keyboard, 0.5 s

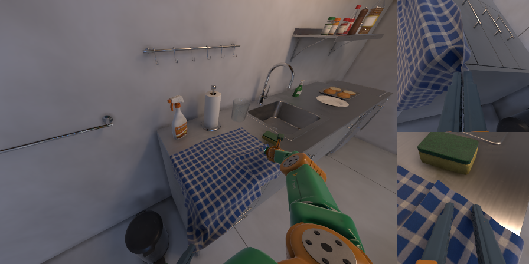R 415 535 511, 45 60 66, 82 1 -57, 25. L -21 552 100, 41 58 71, 10 74 -66, 2. Head -30 38. Camera 1460, 0 61 79, 100 0 0

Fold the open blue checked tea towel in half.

-
